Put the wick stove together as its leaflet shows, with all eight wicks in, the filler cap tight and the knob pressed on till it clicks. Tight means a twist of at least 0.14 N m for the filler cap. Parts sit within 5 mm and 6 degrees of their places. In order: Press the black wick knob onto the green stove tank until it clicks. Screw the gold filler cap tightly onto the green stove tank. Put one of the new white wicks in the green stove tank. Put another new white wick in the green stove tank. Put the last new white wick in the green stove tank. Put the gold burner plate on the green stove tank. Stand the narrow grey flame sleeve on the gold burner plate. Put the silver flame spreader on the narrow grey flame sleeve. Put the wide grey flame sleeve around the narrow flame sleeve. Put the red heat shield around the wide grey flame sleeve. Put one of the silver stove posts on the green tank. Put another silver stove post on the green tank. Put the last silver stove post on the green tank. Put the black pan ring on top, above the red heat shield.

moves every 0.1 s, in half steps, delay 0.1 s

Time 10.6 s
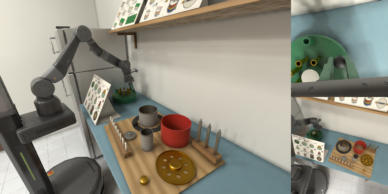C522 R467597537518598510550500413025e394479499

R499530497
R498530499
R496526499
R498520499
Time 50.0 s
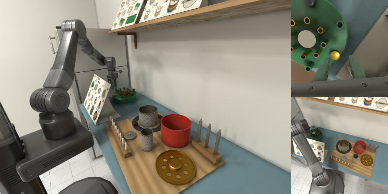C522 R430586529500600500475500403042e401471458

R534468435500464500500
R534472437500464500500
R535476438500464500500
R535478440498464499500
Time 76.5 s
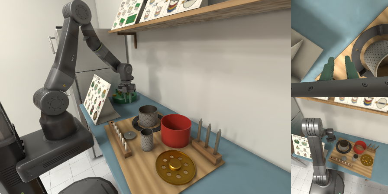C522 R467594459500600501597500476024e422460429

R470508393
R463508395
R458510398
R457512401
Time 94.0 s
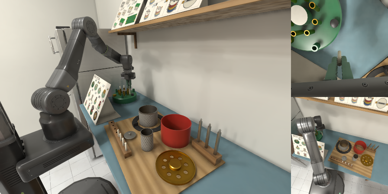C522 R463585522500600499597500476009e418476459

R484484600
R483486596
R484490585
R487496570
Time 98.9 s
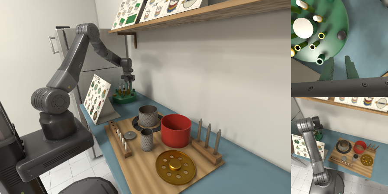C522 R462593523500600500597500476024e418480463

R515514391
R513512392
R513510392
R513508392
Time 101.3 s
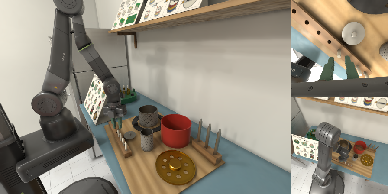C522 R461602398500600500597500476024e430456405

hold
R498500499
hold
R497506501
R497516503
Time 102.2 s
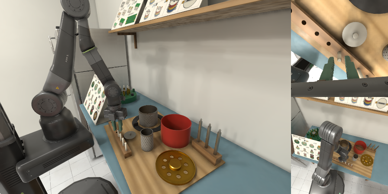C522 R460607399500600500597500476024e437460408

R498516499
hold
hold
hold
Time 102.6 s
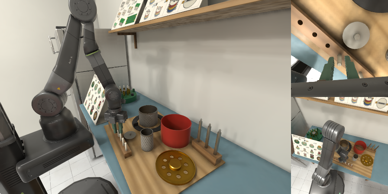C522 R460610399500600500597500476024e440462409

hold
hold
R497500503
hold
hold
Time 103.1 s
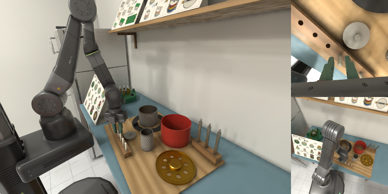C522 R460610399500600500597500476024e440462409

hold
R500500500500500500484
hold
hold
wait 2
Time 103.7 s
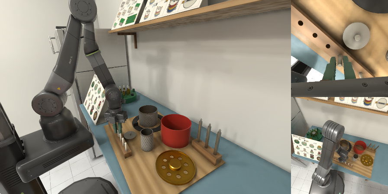C522 R460610399500600500597500476009e440462409

hold
R497488501500500500497
R497472501
R497458501
R499448502
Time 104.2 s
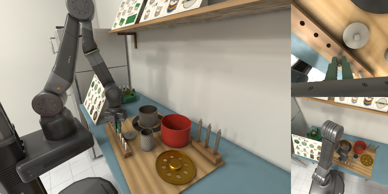C522 R460607399500600500597500476009e433458407

R501442517
R503438541
R506436563
R508438577
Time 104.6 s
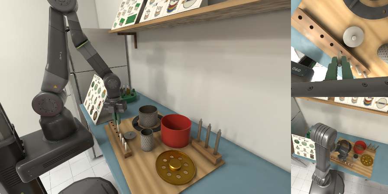C522 R461593405500600500597500476009e417452405

R507442587
R505446592
R504454596
R501460597
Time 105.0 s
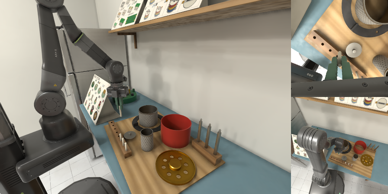C522 R462581425500600499597500476009e408450406

R498468601
R493474603
R491482604
R486488605
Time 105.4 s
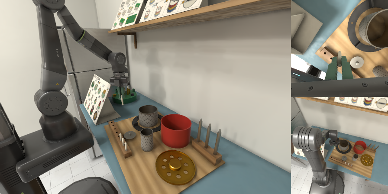C522 R461574447500600499597500476009e406451412

R482492606
R480498605
R476502604
R472506602
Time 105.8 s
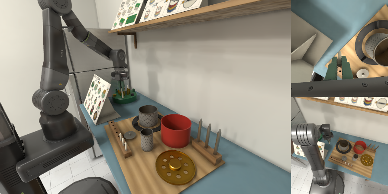C522 R457573470500600499597500476009e407454423

R470508602
R468510601
R467510599
R467512599
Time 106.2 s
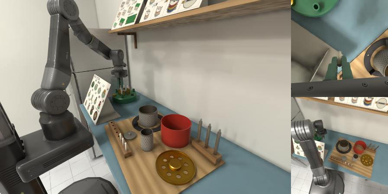C522 R451574493500600499597500476009e407459436

R467512599
R467510599
R467508599
R467508599
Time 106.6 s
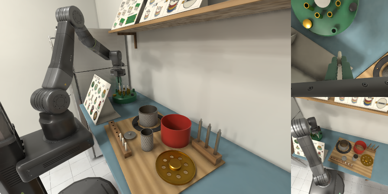C522 R443577515500600499597500476009e406466451

R468510597
R468512595
R472512590
R477514577
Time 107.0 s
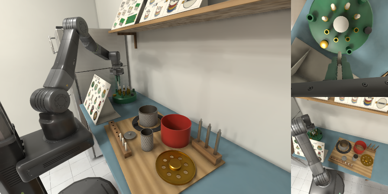C522 R436579537500600499597500476009e404477464

R484516554
R489516532
R495510515
hold
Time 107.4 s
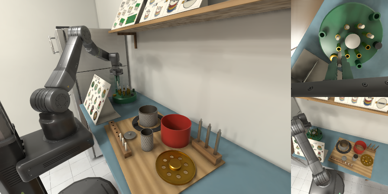C522 R433583548500600500597500476009e403483471

hold
hold
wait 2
R502498494
hold
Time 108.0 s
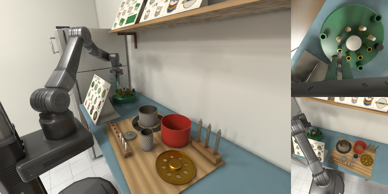C522 R433583548500600500597500476009e403483471

hold
hold
R501506498
R501516498
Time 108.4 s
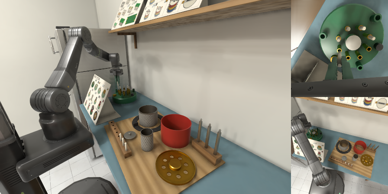C522 R433584548500600500597500476009e403483471

R499520496
R499518496
R499524497503500499500
R501536496
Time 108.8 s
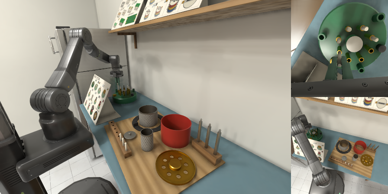C522 R433589548500600501597500476009e403485472

R501536496
R501534498
R501526498
R499516496
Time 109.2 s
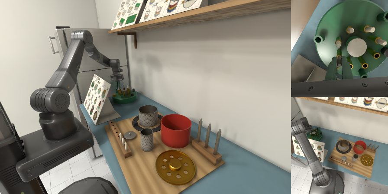C522 R433597548500600501597500476009e404488475

R499508496
hold
hold
R501498498498500499515
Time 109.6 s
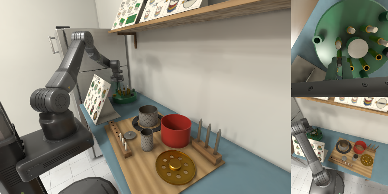C522 R433598548500600501597500476009e404488475

hold
R501498496500500500500
hold
R499494497
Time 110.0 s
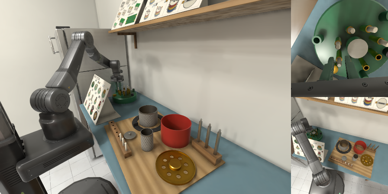C522 R434598548500600500597500476024e404489475

R498480499
R501464496
R504460487
R511464474
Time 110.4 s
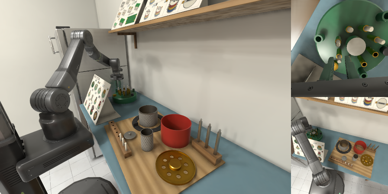C522 R434592547500600500597500476024e403485473

R522474446
R535484421
R542490406
R544496401
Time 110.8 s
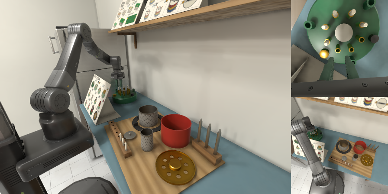C522 R439589534500600501597500476024e405479466

R544498399
R546498399
R548498400
R548498400
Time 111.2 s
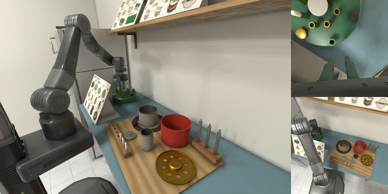C522 R451588510500600501597500476024e411469452

R546498401
R546498401
R544500401
R540500398
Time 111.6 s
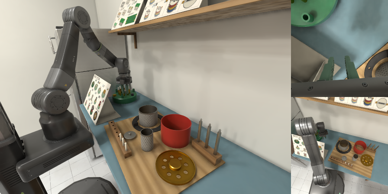C522 R461588489500600501597500476024e416463441

R539500397
R534502398
R527506395
R519506392498500499500
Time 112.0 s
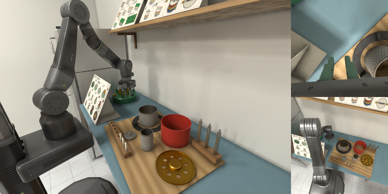C522 R469589466500600501597500476024e420460431

R511508392
R506508392
R498510392
R492512392
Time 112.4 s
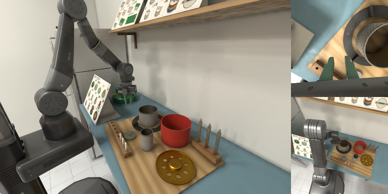C522 R471591445500600501597500476024e422457424

R489512393
R489512393
R487514392
R487514394
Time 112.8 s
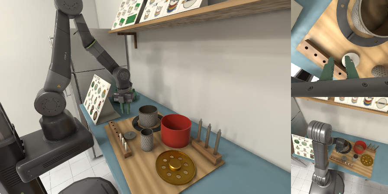C522 R468595419500600501597500476024e424455412

R487514394
R488516397
R492518409
R493520426
